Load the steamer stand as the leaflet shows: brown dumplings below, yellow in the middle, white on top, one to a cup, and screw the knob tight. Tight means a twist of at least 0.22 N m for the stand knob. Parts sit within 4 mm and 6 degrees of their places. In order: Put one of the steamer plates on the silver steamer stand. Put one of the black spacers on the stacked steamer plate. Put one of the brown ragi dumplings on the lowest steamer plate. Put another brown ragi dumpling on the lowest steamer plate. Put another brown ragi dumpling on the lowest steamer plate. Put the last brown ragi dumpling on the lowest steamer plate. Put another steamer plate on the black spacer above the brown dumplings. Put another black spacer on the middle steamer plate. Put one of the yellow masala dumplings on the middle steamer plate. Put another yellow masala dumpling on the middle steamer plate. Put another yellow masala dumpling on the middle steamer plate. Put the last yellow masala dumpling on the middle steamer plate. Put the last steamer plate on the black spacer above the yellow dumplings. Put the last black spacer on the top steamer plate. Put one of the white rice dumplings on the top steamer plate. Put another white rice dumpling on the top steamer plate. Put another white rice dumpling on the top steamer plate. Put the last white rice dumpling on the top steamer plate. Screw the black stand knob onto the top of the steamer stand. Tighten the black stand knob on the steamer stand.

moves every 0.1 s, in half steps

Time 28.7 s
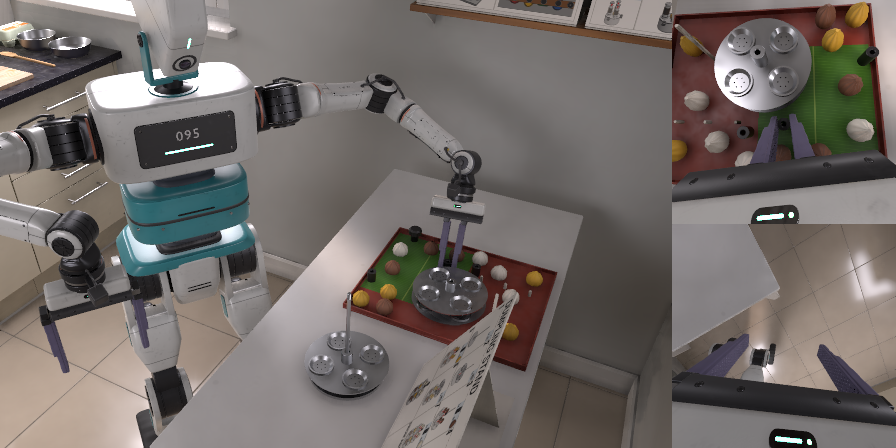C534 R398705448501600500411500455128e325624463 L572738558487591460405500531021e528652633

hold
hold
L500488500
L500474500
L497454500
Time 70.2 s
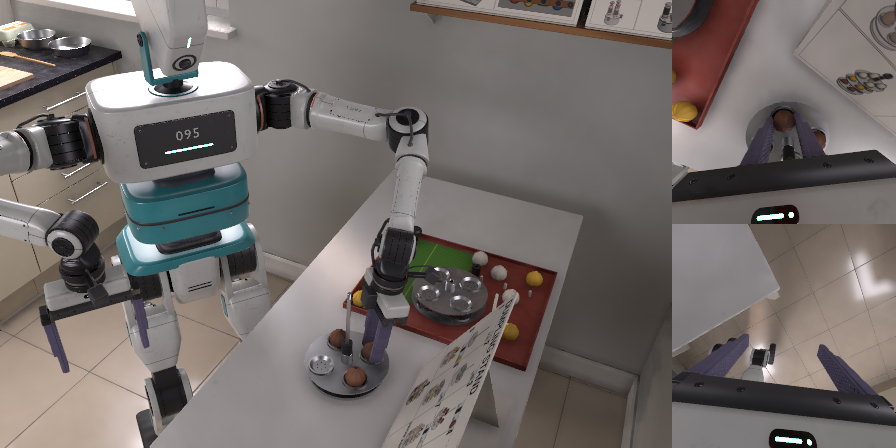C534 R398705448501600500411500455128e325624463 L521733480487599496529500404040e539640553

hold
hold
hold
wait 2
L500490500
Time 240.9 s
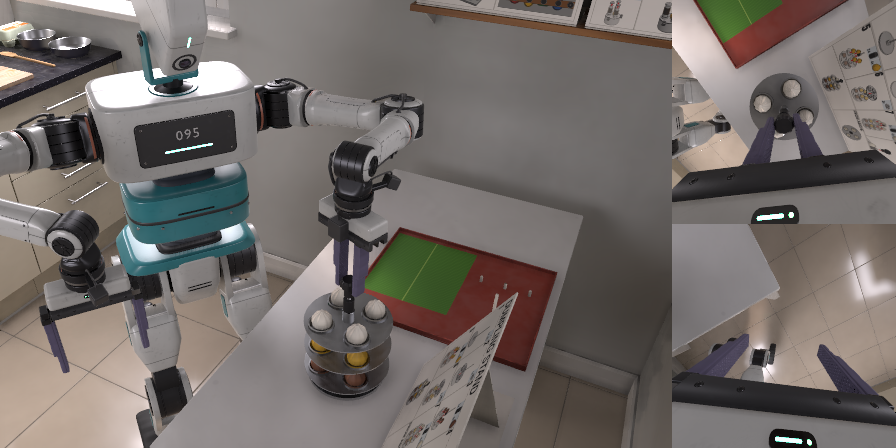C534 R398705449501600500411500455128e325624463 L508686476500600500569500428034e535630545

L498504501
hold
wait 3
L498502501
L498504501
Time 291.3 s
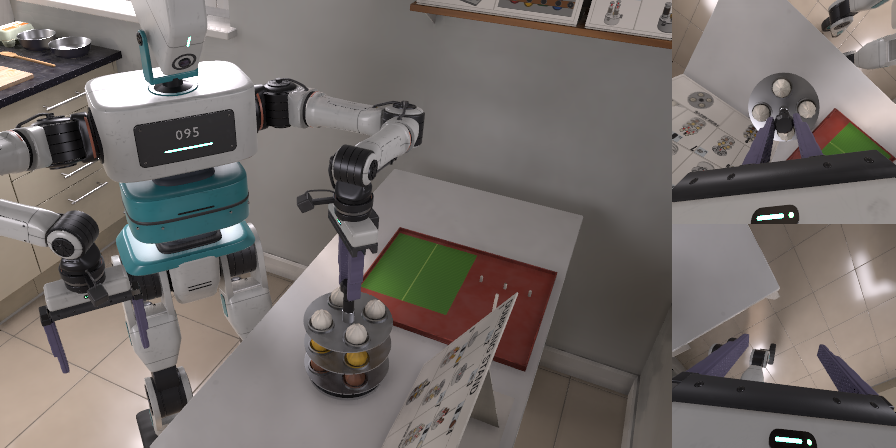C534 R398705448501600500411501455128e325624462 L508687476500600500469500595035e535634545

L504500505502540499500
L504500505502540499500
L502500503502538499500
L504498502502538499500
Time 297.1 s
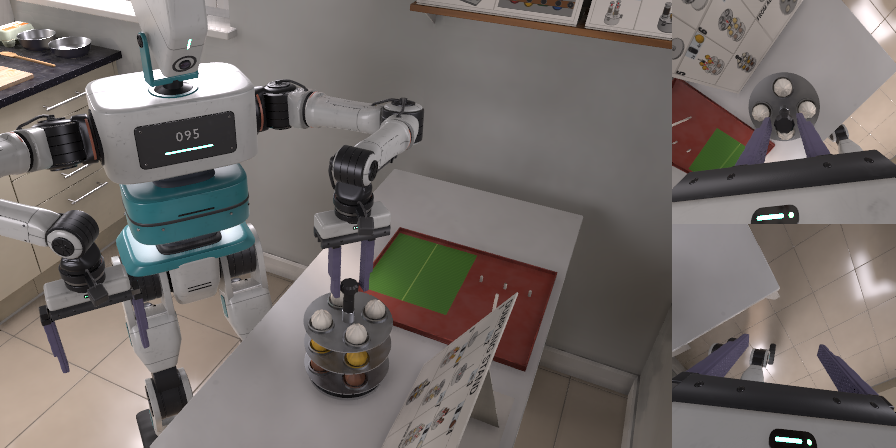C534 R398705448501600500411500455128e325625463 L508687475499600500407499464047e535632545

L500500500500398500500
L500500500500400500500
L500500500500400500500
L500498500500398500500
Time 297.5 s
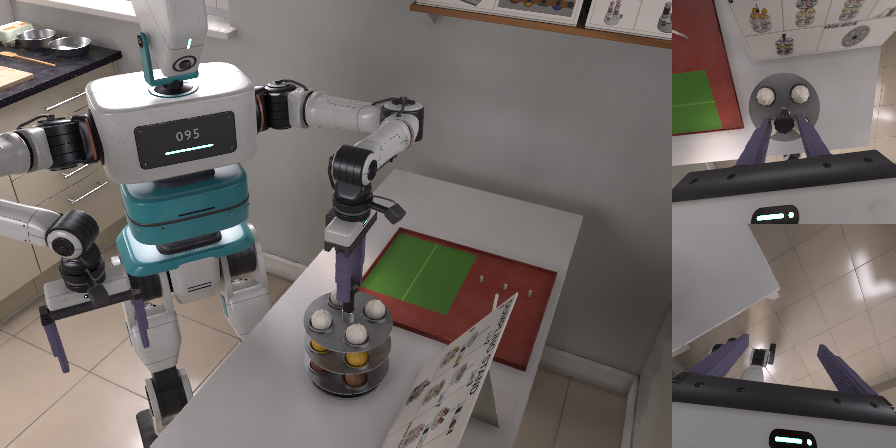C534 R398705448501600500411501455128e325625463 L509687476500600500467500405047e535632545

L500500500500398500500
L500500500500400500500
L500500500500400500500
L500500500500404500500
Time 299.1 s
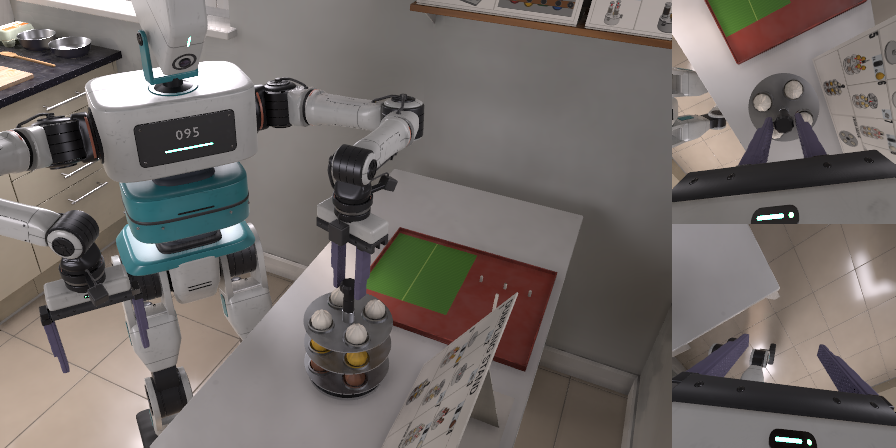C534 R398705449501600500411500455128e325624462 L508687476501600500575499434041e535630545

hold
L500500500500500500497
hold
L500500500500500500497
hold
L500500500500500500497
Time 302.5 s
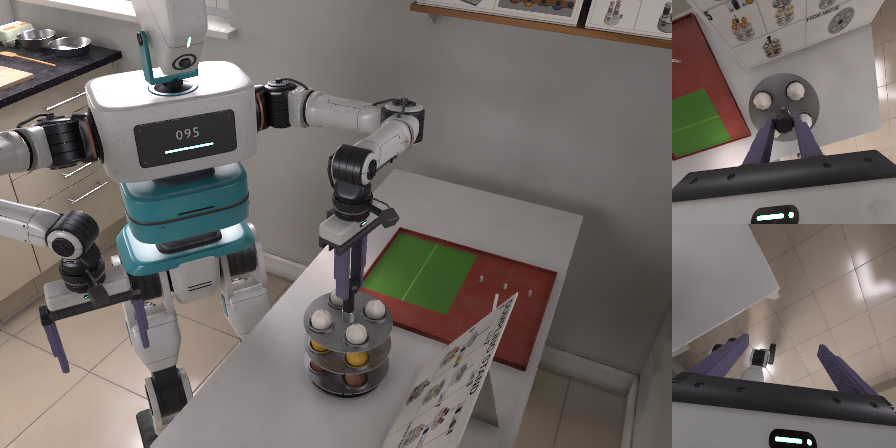C534 R398705448501600500411501455128e325624462 L509687475500600499437499422035e535632545

L499500506501538502500
L499500506503538500500
L499500506502538499497
L501500504500538500500
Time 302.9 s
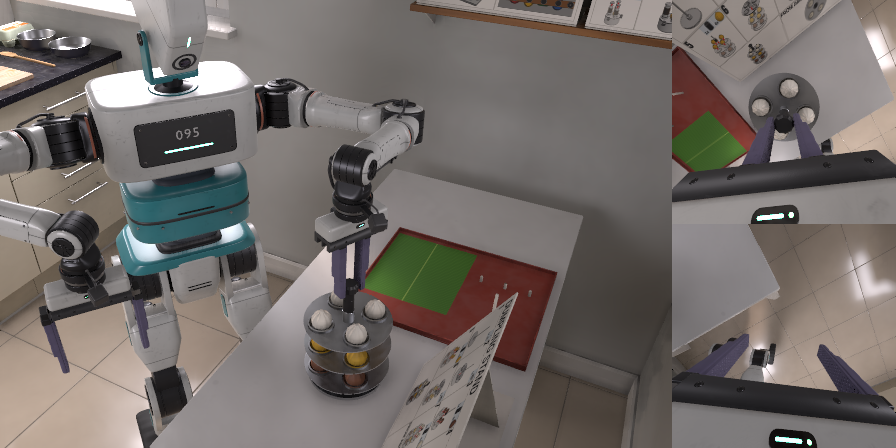C534 R398705448501600500411501455128e325624462 L508687475500600499417500444035e535633545

L501500504501540502500
L501500504503540500497
L502500506502538499500
L502500506500538500497
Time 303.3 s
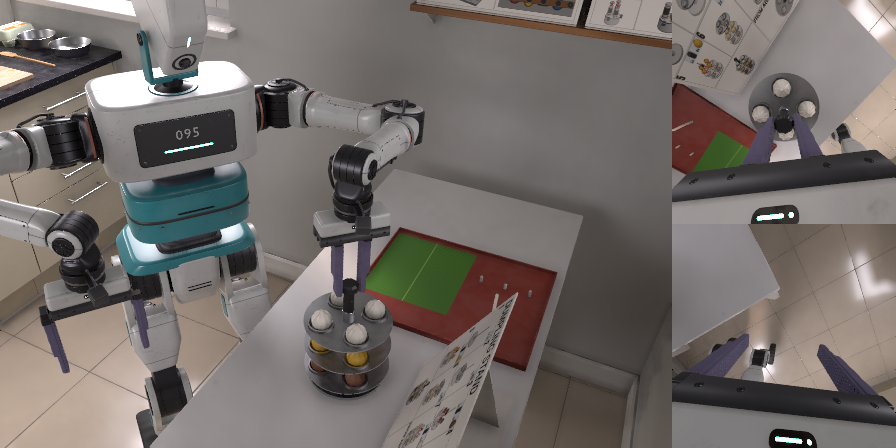C534 R398705448501600500411501455128e325624462 L508687475500600499404499471035e535633545

L504500505502538499500
L504500505503538500500e499494498
L504500505503536500497
L504500505502530499500
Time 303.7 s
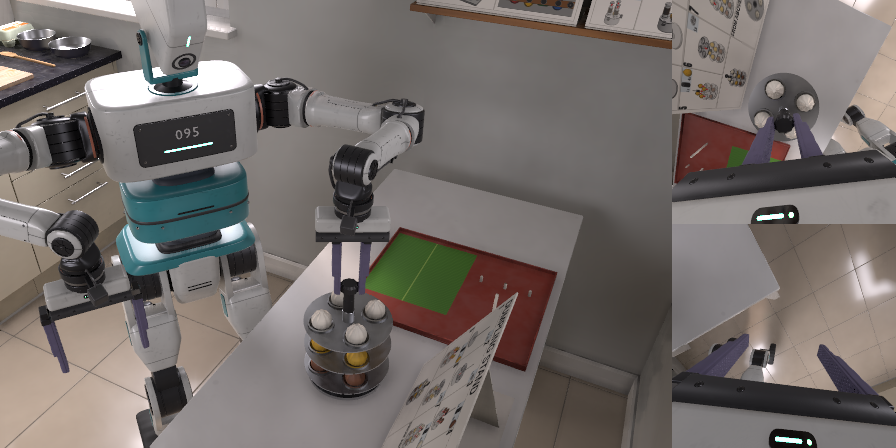C534 R398705448501600500411501455128e325624462 L508687475499600500400499499035e535633545

L504500505502522499497
L504500505502512499500
hold
L504500505500500500497
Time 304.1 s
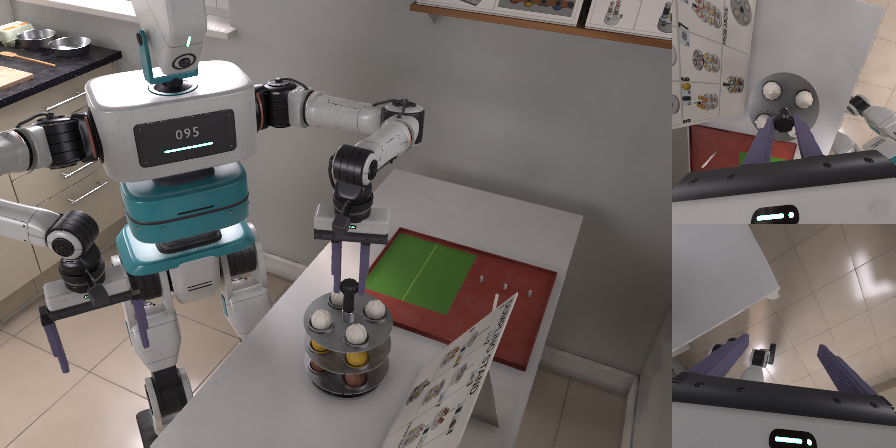C534 R398705448501600500411501455128e325624462 L508687475499600500401499510035e535633545

L504500505500498500497
L504500505502498499497
L502500503502500499497
L502500503502504499497
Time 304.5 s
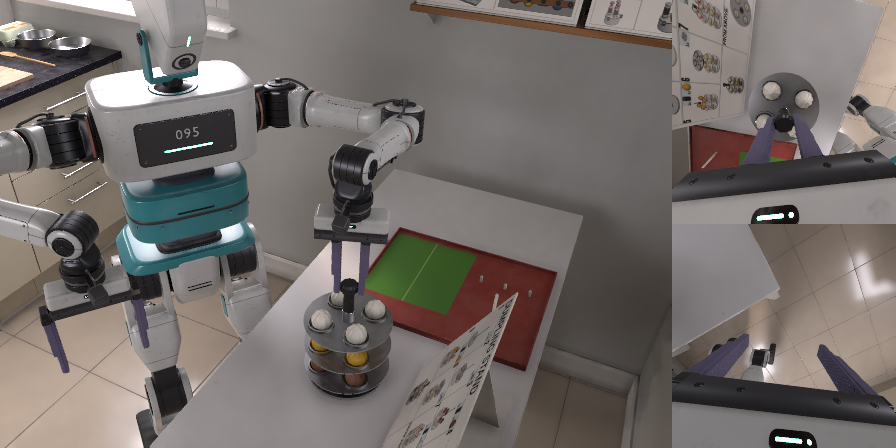C534 R398705448501600500411501455128e325624462 L508687475499600500401499511035e535633545

L502500503502510499497
L502500503502518499500
L502500503500524500497
L501500502500526500497
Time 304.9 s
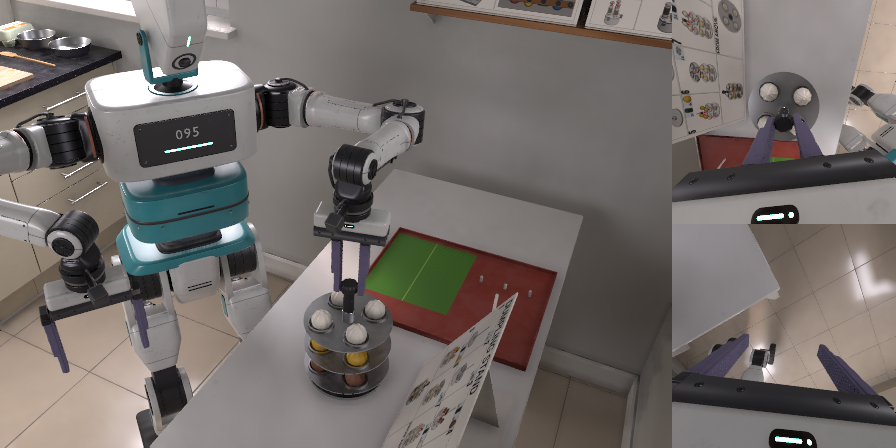C534 R398705448501600500411501455128e325624462 L508687476499600500403500525034e535633545

L501500502500528500497
L501500502500528500497
L501500502500526500497
L501500502502522499497
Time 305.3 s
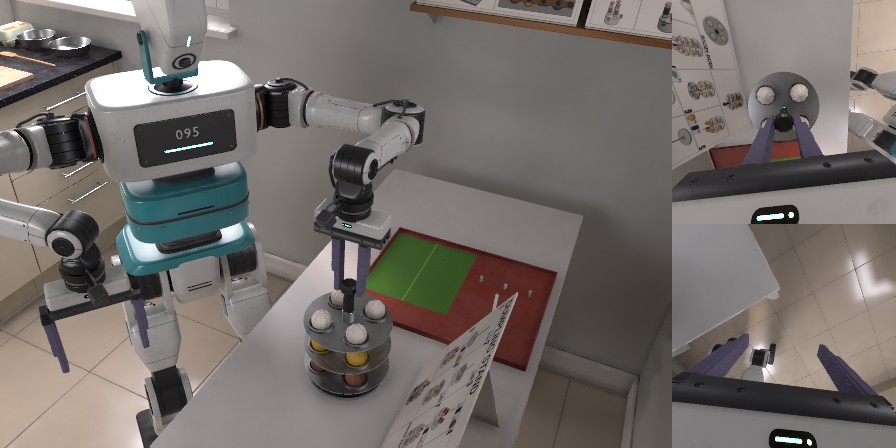C534 R398705448501600500411501455128e325624462 L508687476499600500410500544034e535633545

L501500502502516499500
L501500502500510500500
L500500503500504500497
hold
L498500501500500500497
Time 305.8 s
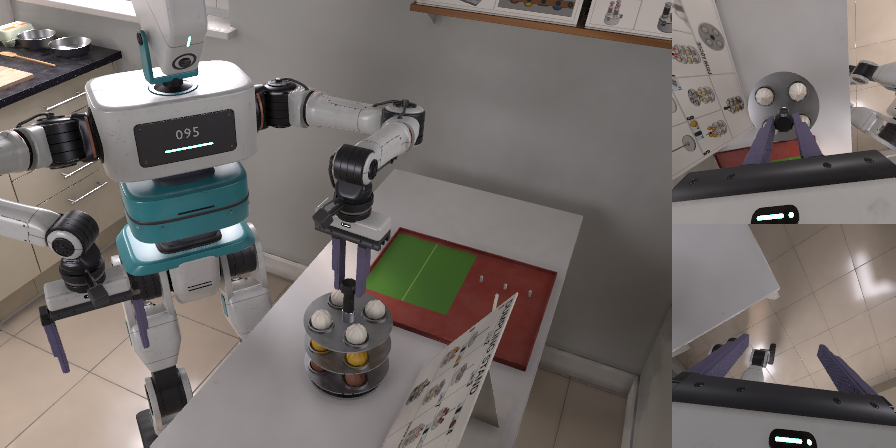C534 R398705448501600500411501455128e325624462 L508687476500600500413500549034e535633545

L498500501500500500493
hold
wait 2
L498500501500502500500
L501500502500508500500
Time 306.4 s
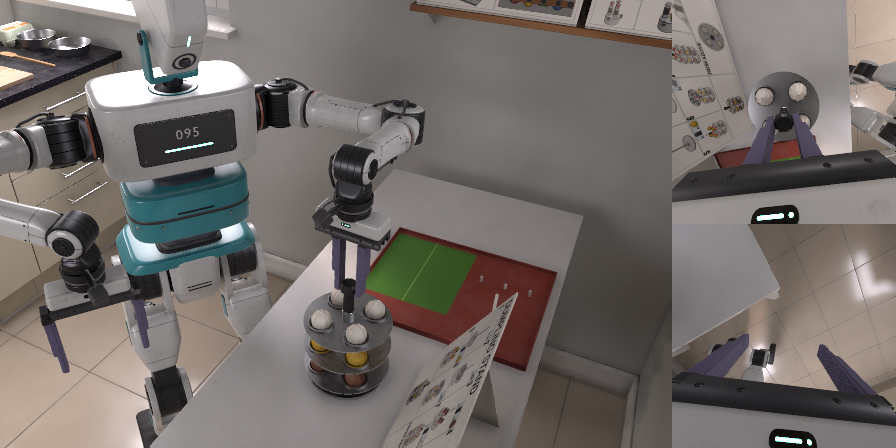C534 R398705448501600500411500455128e325624462 L508687476500600500413500550034e535633545

L501500502500516500500
L501500502500518500500
L501500502500518500500
L501500502500520500500
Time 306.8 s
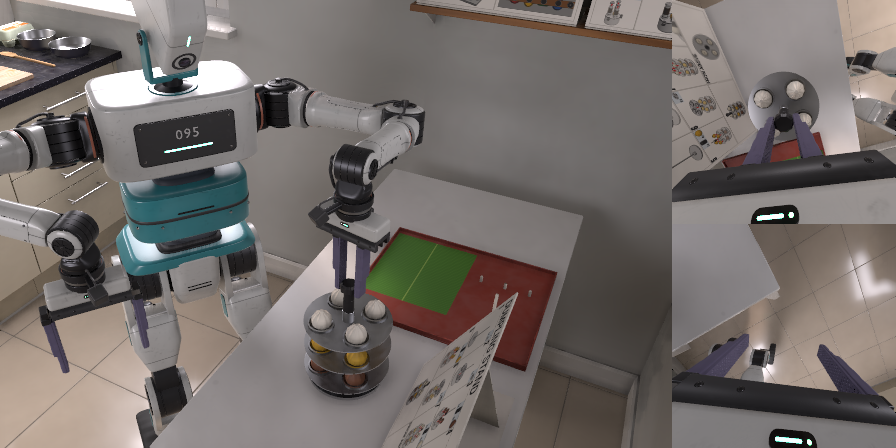C534 R398705448501600500411501455128e325624462 L508687476500600500420500560034e535633545

L501500502500520500500
L501500502500520500500
L501500502500520500500
hold
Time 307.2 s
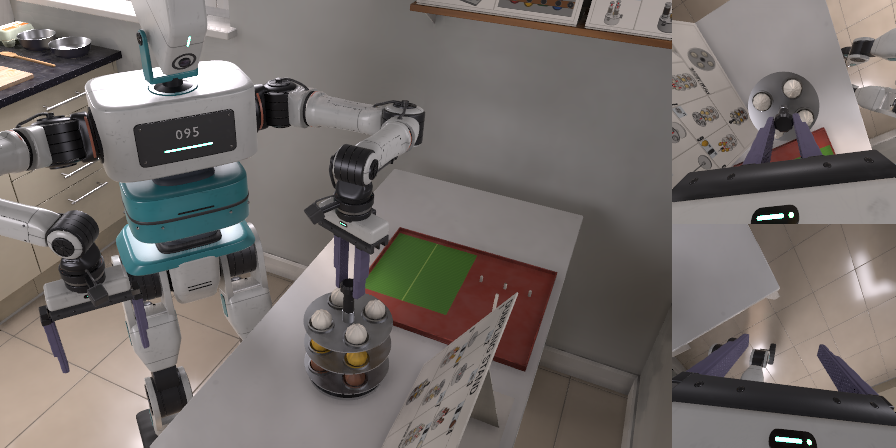C534 R398705448501600500411501455128e325624462 L508687476500600500429500570034e535634545

hold
hold
L501500502500504500526
hold
hold
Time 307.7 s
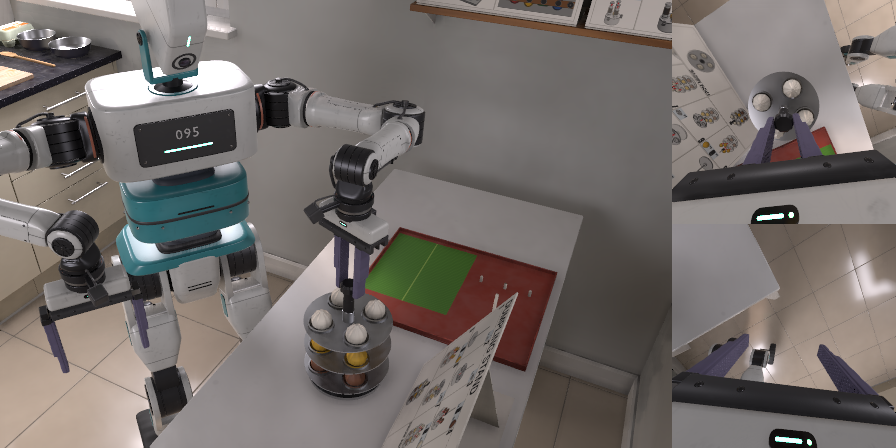C534 R398705448501600500411501455128e325624462 L508687476500600500429500571034e535634545

hold
hold
L500500500500500500500
hold
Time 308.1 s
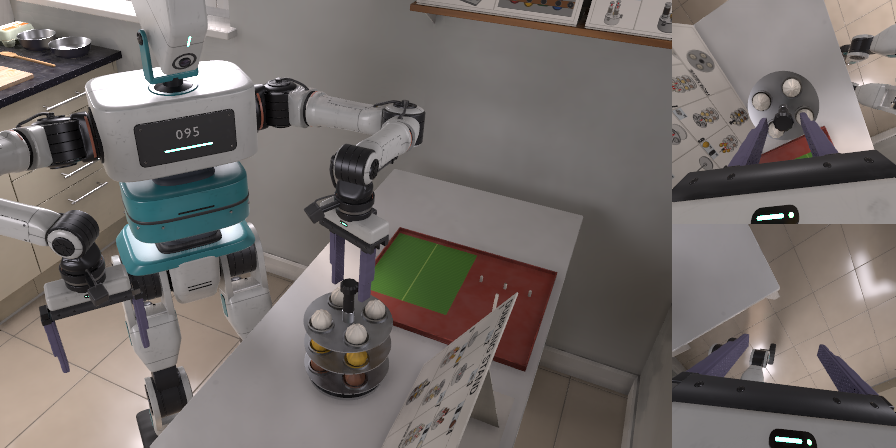C534 R398705449501600500411500455128e325624462 L508687476500600500430500571060e535634545

hold
hold
hold
L500488500500500500504
L500476500500500500514
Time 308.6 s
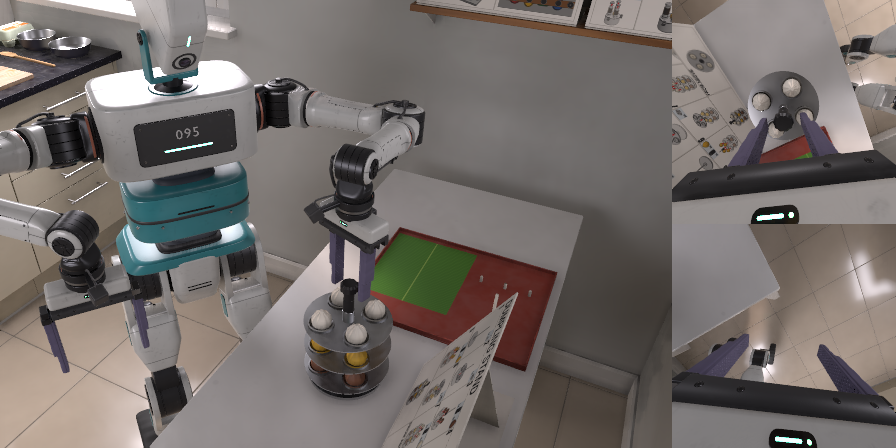C534 R398705449501600500411500455128e325624462 L508686476500600500430499571060e535633545

L500462500
L500450500500500500515
L501442502e492454499
L500440507500500500505e491440509
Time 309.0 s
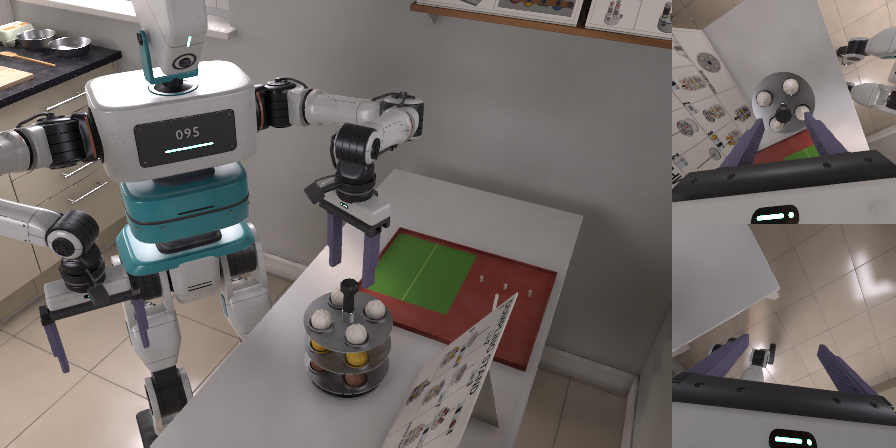C534 R398705449501600500411500455128e325624462 L508676476500600500430499571075e534627545

L503446535
L507460564500500500517e520464555
L512474585
L512484595500500500516
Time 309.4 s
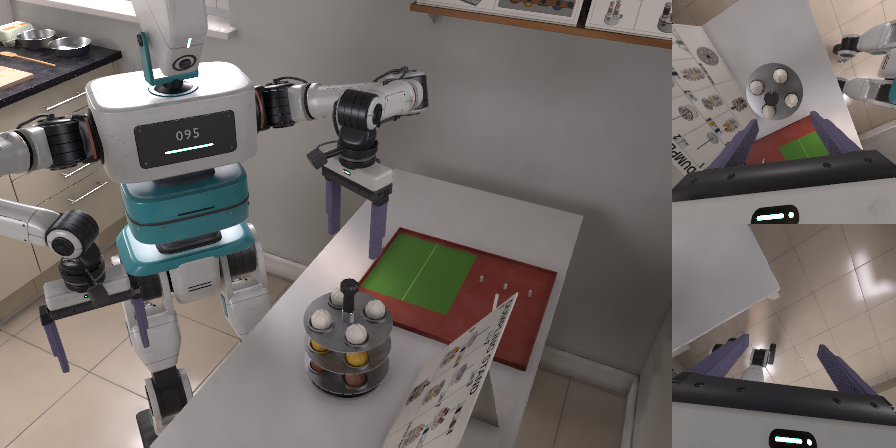C534 R398705449501600500411501455128e325624463 L510667488500600500430500571097e538619556

L510490596
L510490596503500500515
L510488596e517506582
L511488593
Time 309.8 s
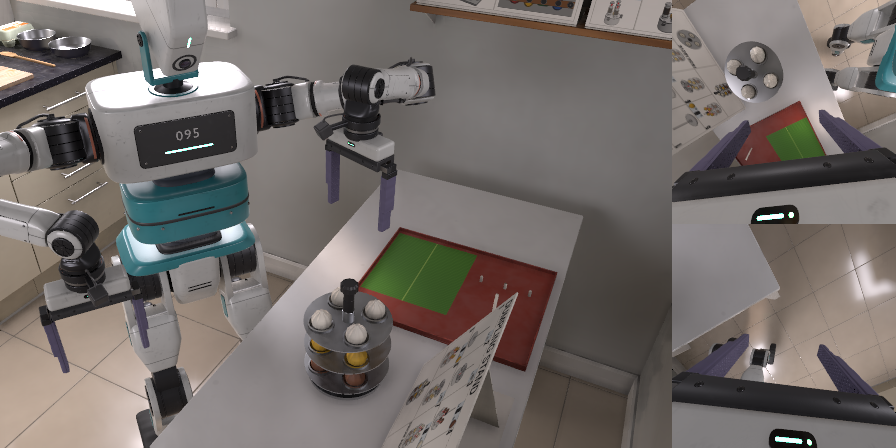C534 R398705449501600500411501455128e325624463 L512665507500600500430500571128e543621574

L507490579
L506492563
L503494542
L501496529
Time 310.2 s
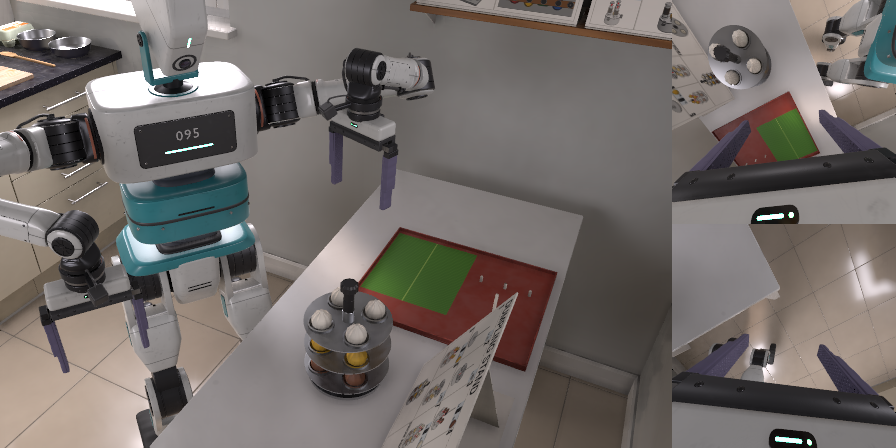C534 R398705449501600500411501455128e325624463 L513663524500600500430500571128e544624586

L501498514
hold
hold
hold
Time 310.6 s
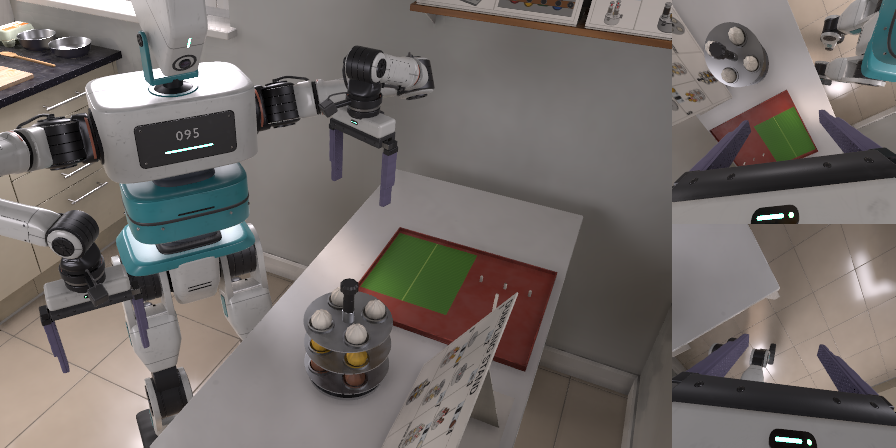C534 R398705449501600500411501455128e325624463 L513662525500600500430500571128e544624588

hold
hold
hold
hold
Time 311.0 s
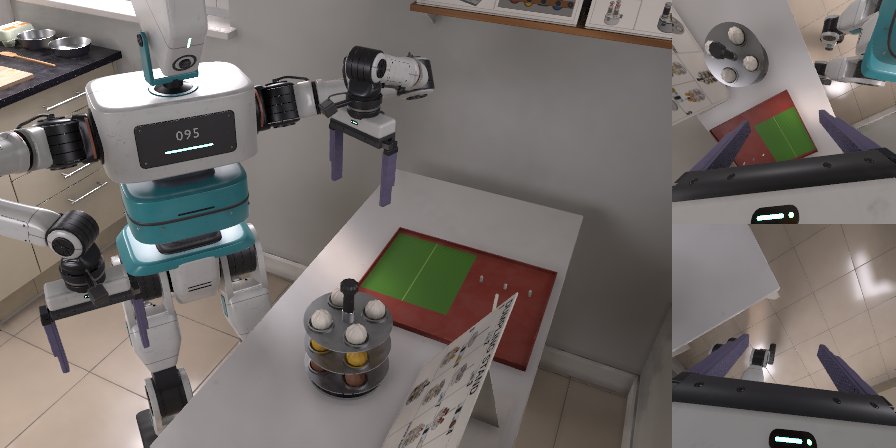C534 R398705449501600500411500455128e325624463 L513662525500600501430500571128e544624588

hold
hold
hold
hold
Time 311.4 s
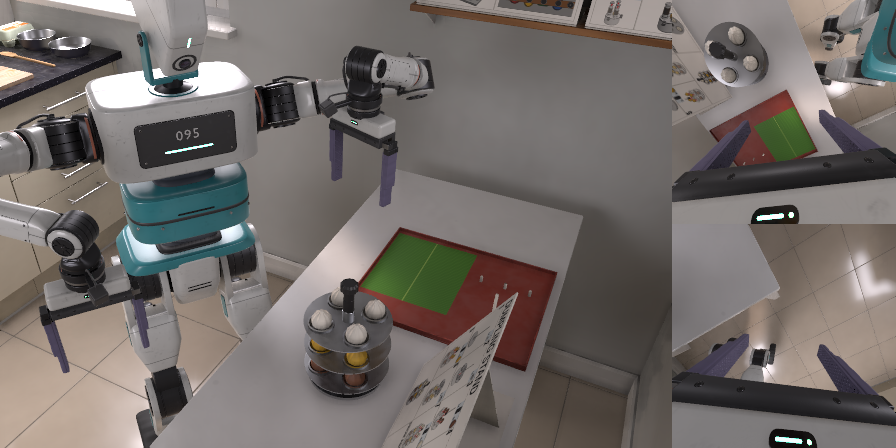C534 R398705449501600500411500455128e325624463 L513662525500600501430500571128e544624588

done
